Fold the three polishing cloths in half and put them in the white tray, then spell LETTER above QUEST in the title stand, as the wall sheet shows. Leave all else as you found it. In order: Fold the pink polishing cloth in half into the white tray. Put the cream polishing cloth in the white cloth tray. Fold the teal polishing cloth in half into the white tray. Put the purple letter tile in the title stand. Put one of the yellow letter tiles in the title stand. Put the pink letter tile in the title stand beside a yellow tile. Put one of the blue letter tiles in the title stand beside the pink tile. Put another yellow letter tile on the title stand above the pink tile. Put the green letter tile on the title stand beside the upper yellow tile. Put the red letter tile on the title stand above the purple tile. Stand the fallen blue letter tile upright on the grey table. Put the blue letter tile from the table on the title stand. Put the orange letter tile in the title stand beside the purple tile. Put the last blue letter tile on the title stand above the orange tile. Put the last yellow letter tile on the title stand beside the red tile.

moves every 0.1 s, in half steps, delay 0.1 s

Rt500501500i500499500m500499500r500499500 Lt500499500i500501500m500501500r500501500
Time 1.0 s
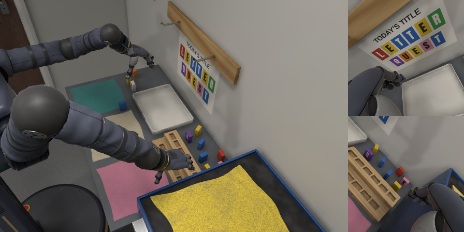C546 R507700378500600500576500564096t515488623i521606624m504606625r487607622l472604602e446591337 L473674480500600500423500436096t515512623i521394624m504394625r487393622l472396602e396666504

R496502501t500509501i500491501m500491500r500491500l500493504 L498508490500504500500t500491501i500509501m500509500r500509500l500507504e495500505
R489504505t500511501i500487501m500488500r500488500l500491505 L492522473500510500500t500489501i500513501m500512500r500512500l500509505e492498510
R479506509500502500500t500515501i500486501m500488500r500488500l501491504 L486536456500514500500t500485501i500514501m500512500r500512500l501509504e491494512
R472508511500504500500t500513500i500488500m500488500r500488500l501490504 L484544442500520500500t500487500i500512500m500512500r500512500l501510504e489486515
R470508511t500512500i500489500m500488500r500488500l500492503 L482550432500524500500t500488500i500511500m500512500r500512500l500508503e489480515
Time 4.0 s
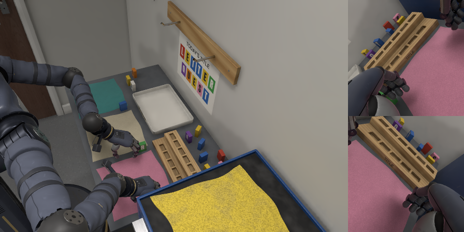C546 R482741377500600500582500558055t514512624i521582625m504582625r488583622l472584609e453639301 L460741421500600499401500487055t515488624i521418625m504418625r488417622l472416609e396694489

R498536500 L502536501e485530489
R498522500 L500522498e485530489
R500510500 L500512498e489522490
R500506500 L500510500e493514496
R498508500 L498510500
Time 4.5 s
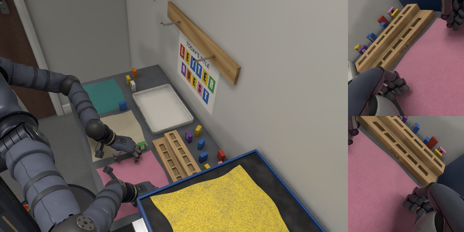C546 R482749377500600500582500558055t514512624i521582625m504582625r488583622l472584609e457647302 L461748421500600500401500487055t515488624i521418625m504418625r488417622l472416609e392702486

R498510500 L498510500
R500508502 L498508499
R500504500
R500502500 L500502500
L500500500
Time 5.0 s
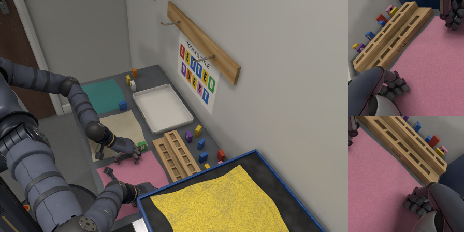C546 R482751377500600500582500558055t515512624i521582625m504582625r488583622l472584609e457649302 L460750421500600500401500487055t515488624i521418625m504418625r488417622l472416609e391704486

Rt501499500
L500500500
R500502500 L500502500
R500504500 L500506502
hold
Rm500501501
hold
Lm500499501
Rt500504500i500496500m500496500r500496500l500497500 Lt500495500i500504500m500503501r500504500l500503500
Rt500505500i500495500m500495500r500495500l500496500 Lt500494500i500505500m500504500r500505500l500504500
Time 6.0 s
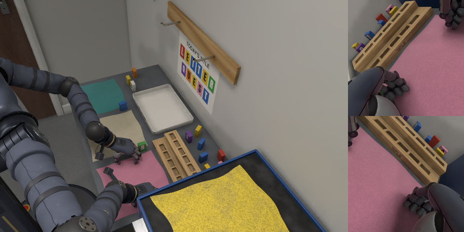C546 R482751377500600500581500558055t515512624i521582625m504581625r488583622l472584609e457649302 L460751421500600499401500487055t515488624i521418625m504418625r488417622l472416609e391704486

Ri500495500r500495500l500496500 Li500505500m500505500r500505500l500504500
Ri500495500m500495500r500495500l500496500 Lt500496500i500505500m500505500r500505500l500504500
Ri500496500m500495500r500495500l500496500 Lt500496500i500504500m500505500r500505500l500504500
R500504500t500505500i500495500m500495500r500495500l500496500 Lt500496500i500504500m500505500r500505500l500504500
Rt501500500i500496500r500495500l500496500 Lt500495500i500504500m500505500r500505500l500504500
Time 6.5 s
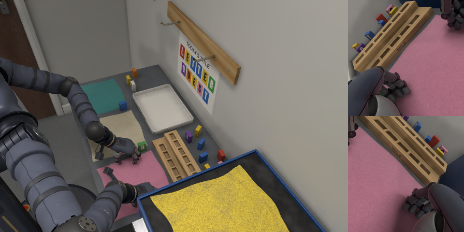C546 R482751377500600500581500558049t515513624i521575625m504578625r488575622l472578609e457649302 L460751421500600500401500487045t515483625i521426625m504422625r488425622l472422609e391704486

Ri500496500m500491500r500495500l500496500 Lt500491500i500504500m500509500r500505500l500504500
Ri500496500m500489500r500495500l500495500 Lt500489500i500504500m500505500r500505500l500505500
Ri500496500m500499500r500495500l500495500 L500504500t500494499i500504500m500506499r500505500l500505500
Ri500496500l500495500 Lt500495499i500504500m500500499l500505500
Rt500508500i500498500m500497499l500496500 Lt501493498i500502499m500503499r500503500l500504500
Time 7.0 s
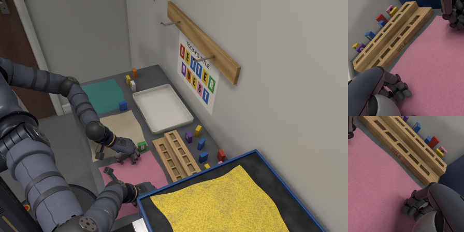C546 R482750377501600500581499558043t515513624i521569625m504573626r488568622l472571609e457649302 L460751421501600499401500487032t515476625i521432625m504428626r488432622l472429609e391704486

Rt501521496i500492498m500492498r500499500 Lt502482495i500506498m500506498
Rt503536490i499485495m500487497r500499500 Lt503469489i500513496m500510497
Rt504545484i499480493m500485496r500497500l501497500 Lt504467485i499516495m500511497
Rt503531487i499483494m500487497r500495500l501495500 Lt502478490m500508498r500502500l501502500
Rt501513495i500489497r500493500l500493500 Lt498521508i500492503m500498503r500499500l501500500
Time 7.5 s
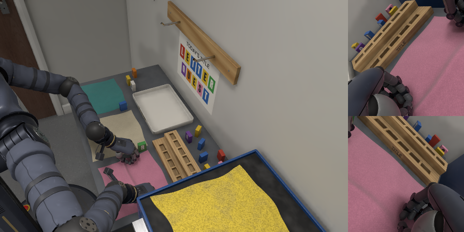C546 R482751377500600500582500558000t517545617i520554621m504562623r488565622l472567609e457650302 L460751421500600500401500487000t517450616i521442622m504437623r488435622l472433609e391704486

Rt498480508i501510503m500507504r500503500l500503500 Ll500499500
Rt499486508i501502503m500502504r500494500l500494500 Lt499513507i501498502m500500502r500505500l500505500
Rt499490506l500494500 Li500501501m500503501r500505500
Rt500501502r500494500l500494500 Li500504500r500505500l500506500
Rt500503501i500497501m500496501r500494499l500493499 Lt500498501i500505500m500504500r500505500l500506500
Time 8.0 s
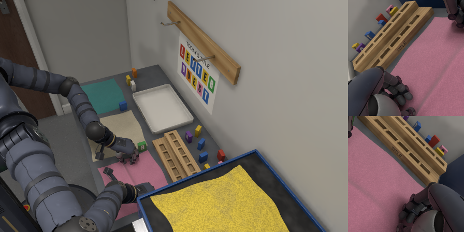C546 R482751377500600500582500558006t515536624i521556625m504559625r488558622l472559610e457649302 L460751421500600500401500487011t515463624i521437625m504438625r488439622l472437610e391704486

Rt500504500i500496500m500495500r500494500l500494500 Lt500497501i500506500m500505500r500505500l500506500
Rt500505500i500494500m500495500l501494500 Lt500497500i500506500m500505500r500505500l500506500
Rt500506500i500493499m500494500r500495500l501495500 Lt500495500i500503499m500505500r500506500l500506500
Rt500502500i500494499m500494500r500496500 Lt500494500m500505500r500505500l500506500
Rm500494499 Lm500505500r500506500l500506500
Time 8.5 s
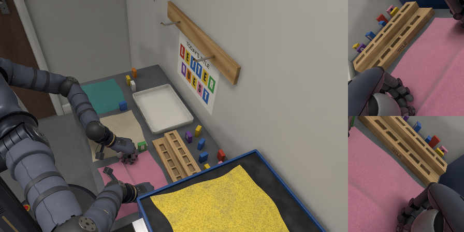C546 R482750377500600500581500558000t515538625i521551626m504552626r487550622l472551610e457649302 L461751421501600500401501487002t515460625i521440626m504445625r488446622l472446610e391704486

Rt502518494i499491497m500496498 Lt500495500m500505500r500505500
Rt504533485i498485493m501494496 Lm500505500
Rt507546473i497478488m501491494 Lt501490497i500506499m500504499r500501499l501500499
Rm501491494 Lt502475489i499514495m500508496
Rt507540475 Lt505461478i499521491m501512493
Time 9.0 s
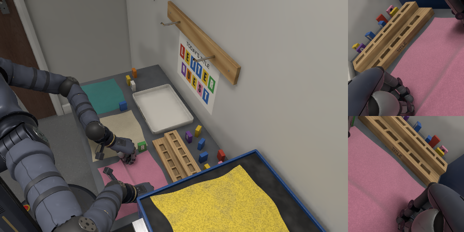C546 R482751377500600500582500558000t514544624i522548625m505548625r487547622l473549609e457649302 L461751421501600500401501487000t516454625i521442625m504450626r488453622l472452609e391704486

Rt507538476m500490494 Lt505459474i498523489m501513492r500501500
Lt507461476i500524489m502511494
hold
Lm501511494
hold
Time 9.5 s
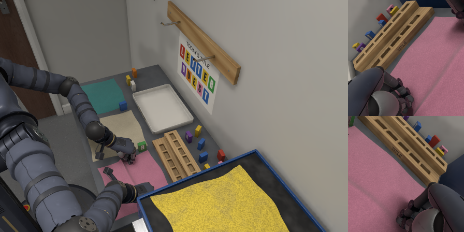C546 R482751377500600500582500558000t514547623i522548625m505549625r487547622l473549609e457649302 L460751421501600500401500487000t515447623i521442626m504453624r488453621l473451609e391704486

R502500500 L501502498t506465477
R502490500 L500492500
R500478500 L498480500
R498472500 L498474500
R497474503 L498474500
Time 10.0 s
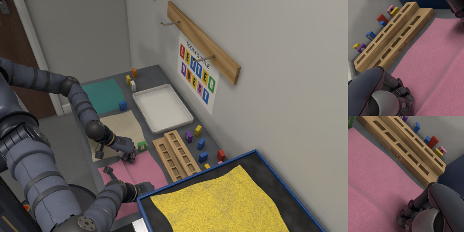C546 R482749377500600500582500558000t514547623i522549625m505549625r487547622l473549609e457647302 L460749421500600499401500487000t516447622i521441626m505453624r488454621l473451609e391704486

R499484502 L500484498
Rt501496501i499502500m499502500r500504500l500504500 L502494500t500506500i500506498m499498500r500496500l500496500
hold
Rt503513495i498492496m500497498 L500500500t500503500
Rt506538478i497477489m501489495 Lt505465477i498525489m500508495
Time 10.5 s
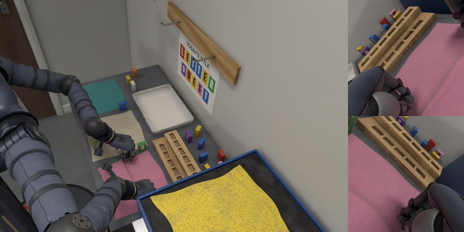C546 R482745377500600500582500558000t514544624i522552626m504550625r488549622l473551609e456644301 L460745421500600500401500487000t516451623i522442626m505453624r488451621l473448609e392702487

Rt507539476i497477488r500501500l500501500 Lt505466478i498523489m501507496r500499501l500499501
Rt504519490i499491496m500502499r499511502l498510502 L498500499t502484491i499510496m499494501r499489503l497490503
Rt502480503i501522503m500526503r499527502l496525503 L497500497t498523504i500484501m499474504r499471503l497473502
R500502500t502457504i500542501m500539501r499536500l499538498 L497502497t498545504i500469500m499459503r499461500l500466499
R498502500t501450503i500535500m500536500r501527499l501528497 Lt498552503i501471500m499463502r501471498l501473497
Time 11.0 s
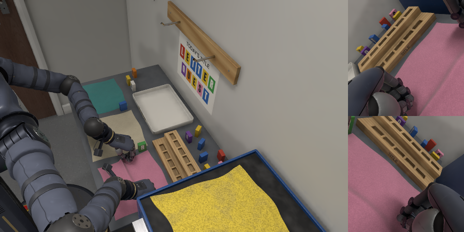C546 R482745377500600500582500558000t514549622i522555626m503556625r487562624l470563612e456645301 L460745421500600500401500487000t517448621i522439626m505449624r487438624l470436612e392702486

Ri498524497m501520498l502516496 L498502499i500477498m499480499l502485497
R498500499t500484498i499509498m501509498r501510498l502508497 L495500497m499488498r501492498l502491497
R498502499i499505499 L495500497i499495499
R498502499 L497500497t500502500
Rm500501500 L500502498r500499500l500498499
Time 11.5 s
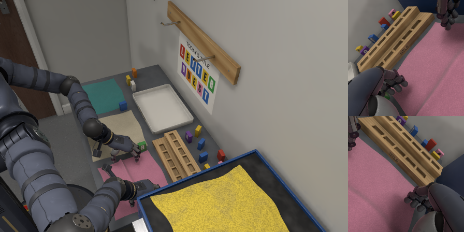C546 R481745377500600500582500558078t515500625i521593626m504593625r487593622l472594608e456645301 L459746420500600500401500487078t515500624i522406625m504407625r488406622l473406608e392703486

R500502498 L500504498
R500506500 L498508500
R500510500 L498512500
R500514500 L500514502
R500518500 L500516502
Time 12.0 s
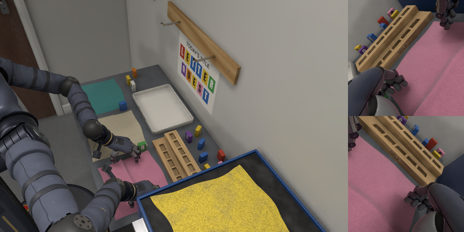C546 R481747376500600500581500558080t515499624i521594625m504594625r487595621l472594607e456646302 L459747419500600500401500487080t515501624i521406625m504406625r488405622l473407608e391704486

R500518500 L500516500
R498514500 L500512498
L500506498
R500502500 Le504494501
hold
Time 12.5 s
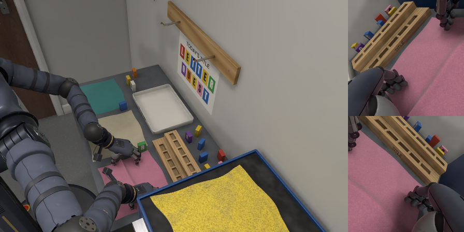C546 R481751377500600500582500558080t515499624i521594625m504594625r487595621l472594607e457649302 L459751419500600500401500487080t515501624i521406625m504406625r488405622l473407608e390705485

L500500500
Rt500504500i500496500m500496500r500495500l500496502 Lt500495500i500506500m500505500r500504500l499505502
Rt500512500i500488500m500488500r500487500l500488502 Lt500487500i500513500m500513500r500512500l499513502
Rt500512500r500487500 Lt500487500i500513500r500512500
Rt500512500i500489500m500488500r500488500l500495500 Lt500488500i500511500m500512500r500512500l500508499
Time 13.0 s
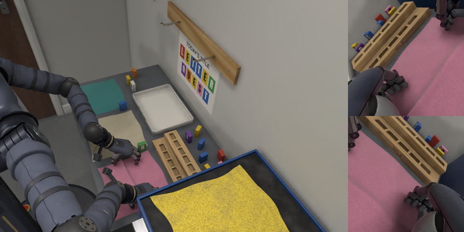C546 R481751377501600500582500558073t515503624i521589626m504592625r487589621l473589609e457649302 L459751419500600500401500487070t515496624i521412625m504410625r488410622l472413610e391704485

Rt500510500i500495500m500490500r500495500l500497500 Lt500496500m500505500r500505500l500501499
Rt500504500i500495500m500495500r500496500l500497500 Lt500497500m500504500r500505500l500501500
Rt500504500m500495500 Lt500497500m500503500
Rt500504500 Lt500498500i500501500m500501500r500506500l500505500
Lt500493500i500504500m500501500r500506500l500505500
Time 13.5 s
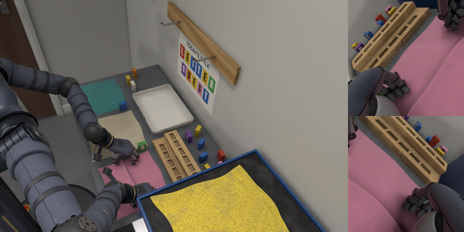C546 R481751377500600500582500558052t515512624i521578626m504580625r488578621l473580609e457649302 L459751419500600500401500487049t515486624i521423625m504422625r488422622l472421609e391704485

Rt501502500i500498500m500499500r500496500l500495500 Lt501489499i500507500m500503500l500505500
Rt501507500i500496500m500498500r500495500l500494500 Lt501489499i500507500r500503500
Rt501511499i500494499m500497499r500495500 Lm500504500r500504500l500504500
Rt501513498i500494499m500496499 Li500504500m500504500r500505500l500505500
Rt501512498i500495499m500495499r500497500l500497500 Lt499500500m500504500r500505500l500505500
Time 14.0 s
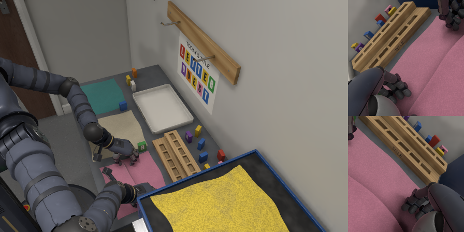C546 R481751376500600500582500558046t515515625i521574625m504578625r488573621l472574609e457649302 L459751419500600500401500487032t516475624i521430625m504426625r488429622l472427609e391704485

Rt500497501i500505501m500501501r500505500l500505500 Lr500504500l500504500
R500500500t499492501i500507501 Lm500502500r500503500l500503500
Rt499490501i500508501 Lt500501501r500503500
Ri500506500r500502500 Ll500502500
Rt500494501m500502500 Li500501500m500501500
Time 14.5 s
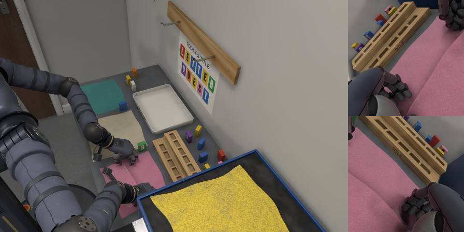C546 R481751376500600500582500558043t515518624i521576625m504576625r488576621l472578609e457649302 L459751419500600500401500487029t515475624i521432625m504430625r488435622l472433609e391704485

Lr500502500l501502500
Ri500501500 Li500502500m500502500
Rt500497500i500498500m500500501 Ll500502500
Rm500499500 Lr500501500
Rt500498500i500498500 Lt500497499i500503499m500502500
Lt500493498i500505499m500503500r500501500
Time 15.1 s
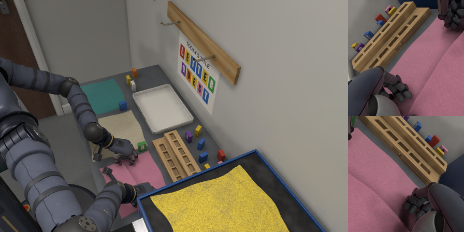C546 R481751377500600500582500558048t515515625i521578625m504577626r488577621l472579609e457649302 L459751419500600500401500487027t515475624i521434625m504432625r488438622l472436610e391704486

Rt501500500 Lt501489498i500506499
Lt501491498m500502499
Rt501500500 Lt501493499i500503500m500502500r500501500l500502500
Rt501501500 Lt500496499i500503499m500503499r500502500l500503500
Lm500503500r500503500
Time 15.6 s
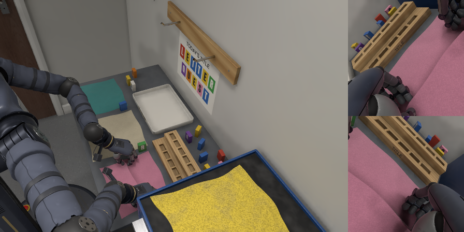C546 R481751376500600500582500558047t515515625i521577625m504577625r488577621l472579609e457649302 L459751419500600500401500487011t516464622i521440624m504436624r488439622l472437610e391704485

Lt499504502i500500501m500502501r500504500l501505500
Rt501501500 Lt499503503m500503501r500505500l501506500
Rt501502500 Li500500502m500503501r500505500l500506500
Rm500499500 Lt500498501i500503501m500505500r500505500l500506500
Lt500495500i500505500m500505500r500505500l500506500
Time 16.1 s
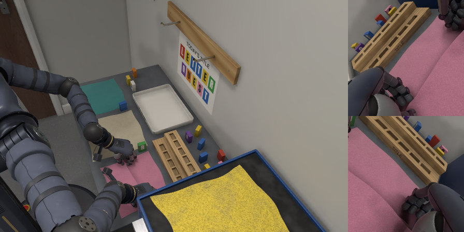C546 R481751376500600500582500558047t515515625i521577625m504577625r488577621l472579609e457649302 L459751419500600500401500487010t515466624i521441625m504440625r488445622l472444610e391704485

Rt501502500 Lt500494500i500506500m500505500r500505500
Rt501503500 Lt500494500i500507499m500505500r500505500l500503499
Lt500494500i500507499m500505500
Lt500493499i500508498m500505500
Lt500497499m500506500
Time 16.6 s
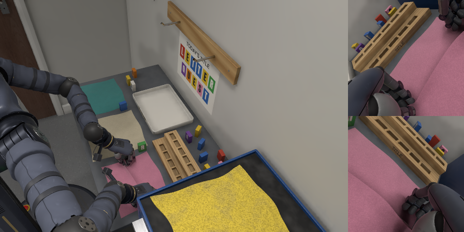C546 R481751376500600500582500558046t515516625i521577625m504577625r488577621l472579609e457649302 L459750419500600499401500487000t515461626i522446627m504447626r488453622l472451609e391704485

Lt500495498i499504498m500502499
Rt501503499 Lt500490497i499506498m500502498
Lt501484495i499508497m500503497
Lt501483495i499510497
Rt500500501
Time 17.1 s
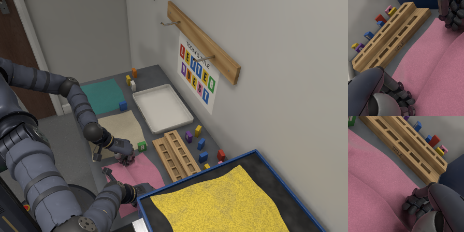C546 R481751376500600500582500558044t516518624i521577625m504576625r488577621l472579609e457649302 L459750419500600499401500487000t515461625i522448626m504448626r488453622l472451609e391704485

Rt499498501
hold
hold
Rt500497500
hold
hold
Rt499497500m500501500
Rt499496500
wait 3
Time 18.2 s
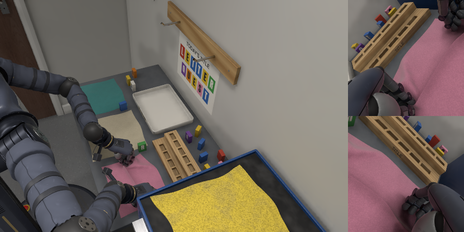C546 R481751376500600500582500558045t515517624i521577625m504576625r488577621l472579609e457649302 L459750419500600499401500487000t515460625i522448626m504448626r488453622l472451609e391704485

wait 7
Rm500501501
Rt500498501
hold
hold
Rt500499500m500502500
hold
hold
hold
hold
hold
hold
Rt500499500
hold
Rt500500499m501500500
hold
hold
hold
Rt500501501
Rm499500500
R500500502
hold
hold
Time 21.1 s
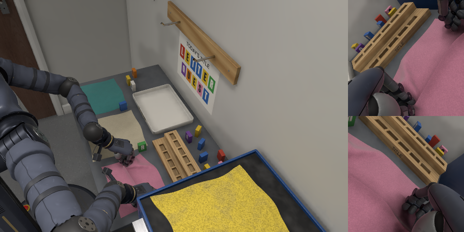C546 R481751376500600500582500558046t515517625i521577625m504577625r488577621l472579609e457649302 L459750419500600499401500487000t514460625i522448626m504448626r488453622l472451609e391704485

hold
hold
hold
Rt501501499
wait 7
Rm501500500
hold
Rt500499501
hold
Rm499500500
hold
hold
hold
hold
Rt499499500
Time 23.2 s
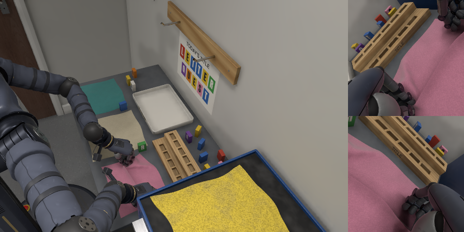C546 R481751377500600500582500558045t515517625i521577625m504577625r488577621l472579609e457649302 L459750419500600499401500487000t514460625i522448626m504448626r488453622l472451609e391704485

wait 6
Rt500498499
hold
hold
Rt500500501
Rt500501501
hold
hold
hold
Rt500501500
hold
hold
hold
hold
Rt500502499
hold
hold
Rt500499500
hold
hold
hold
hold
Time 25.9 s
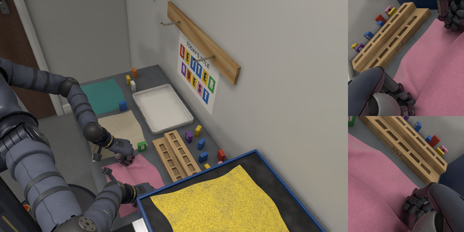C546 R481751376500600500582500558045t515517624i521577625m504577625r488577621l472579609e457649302 L459750419500600499401500487000t514460625i522448626m504448626r488453622l472451609e391704485

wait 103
Rt500496500i500503500m500503500r500504500l500504500
hold
hold
hold
hold
hold
Rt500506500i500495500m500495500r500495500l500496500
Rr500490500l500490500
Ri500495500r500495500
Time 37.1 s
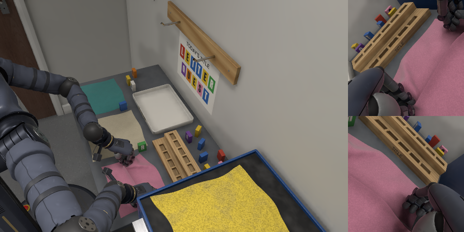C546 R481751376500600500582500558050t515514624i521579625m504579625r487580621l472582609e457649302 L459750419500600499401500487000t514460625i522448626m504448626r488453622l472451609e391704485

Rt500504500i500495500m500495500r500495500l500496500
Ri500495500l500499500
Rt500503500m500496500r500497500
Rt500499500i500499500m501500500r500497500l500498500
Rt501516497i500492498m501496499r500495500l500494500
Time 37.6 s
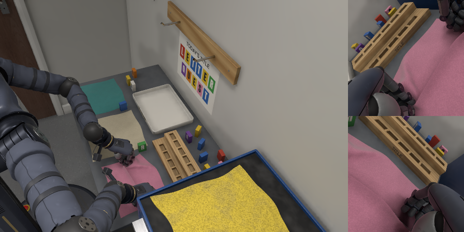C546 R481751377500600500582500558036t515521624i521571625m504571625r487571621l472573609e457649302 L459750419500600499401500487000t514460625i522448626m504448626r488453622l472451609e391704485

Rt503531490i500483495m500492497r500495500
Rt505541483i499478493m500488496r500496500
Rt504530486i499483494m500489497r500495500l501496500
Rt498481507i500509504m500502503l500495500
Rm500501503r500495500l500494500
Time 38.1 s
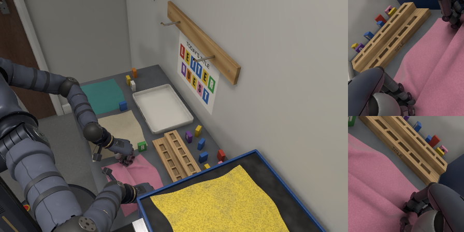C546 R481751377500600500582500558000t516547617i520559623m504561622r487564621l472566610e457649302 L459750419500600499401500487000t514460625i522448626m504448626r488453622l472451609e391704485

Ri501508502m500500502r500495500l500494500
Rm500496501r500495500l500494500
Rm500496500r500495500l500494500
Rm500495500r500495500l500494500
Rm500495500r500495500l501494500
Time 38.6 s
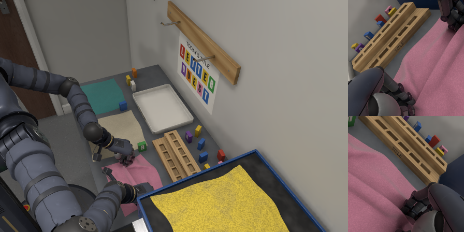C546 R481751377500600500582500558021t515527624i521567625m504559625r487557622l472557610e457649302 L459750419500600499401500487000t514460625i522448626m504448626r488453622l472451609e391704485

Rm500495500r500495500l501494500 Lt503474489i498515494m501508496
R500498500m500495500r500495500l500495499 L500502502t505461480i497522490m501511494
Rm500495500r500495500 Lt507455474i495525487m501514493
R500498500m500495500r500496500 L502500501t507456474
Rm500495500 Li496526487
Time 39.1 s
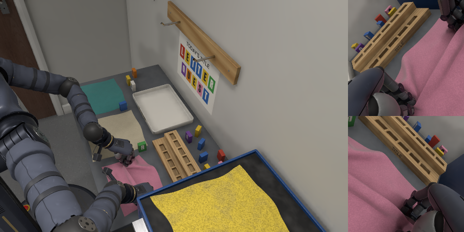C546 R481750376500600500582500558019t515526624i521567625m504553625r487550622l472549609e457649302 L459750419500600499401500487000t514458625i522448626m504448626r488453622l472451609e391704485

R500498500t501510499i500497500m500498499r500506500l500504501 L500498502
Rt503526492i499488497m500495497r500506500l500507500
Rt500507500i500496500m500498500r500498500l500499500
Rt499502502i500497501r500495500
Rt498492502m500501500
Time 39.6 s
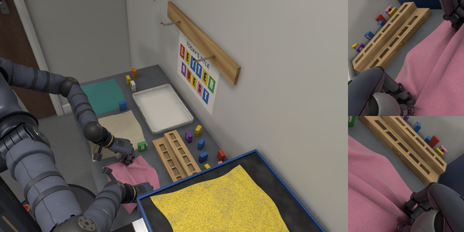C546 R481750376500600500582500558000t517541622i521560624m504549625r487552622l472553609e457648302 L459750419500600500401500487000t514457625i522448626m505448626r488453622l472451609e391704486

Rt499495501i500497501
Ri500494500l501500500
Ri500494499
Ri500493499 L500500500
Ri500494500
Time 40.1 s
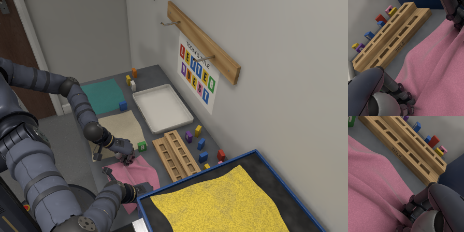C546 R481750376500600500582500558005t515533625i521556626m504550625r487547622l472549609e457648302 L459750419500600500401500487000t514457625i522448626m505448626r488453622l472451609e391704486

R499494502 L500494500
R499486502i500494499 L500484500
R498482500t501514496i499493497m501497499 L500480502
R500482498t503530488i498486493m501492496 L499482502
R502482500t506541478i498480489m501489494 L499482502
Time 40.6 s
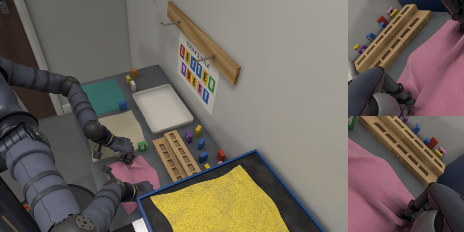C546 R481748377500600500582500558000t515534624i521548625m504549625r487547622l473549609e456646302 L459747420500600499401500487000t514457625i522448626m505448626r488453622l472451609e392703486

R500480500t506540477i499478488m501489494 L500480500
R502478500 L500480500
R500478502t506539478i499477488 L498478500
R500472502m503489494 L499474502
R502462501i497475487 L500468502
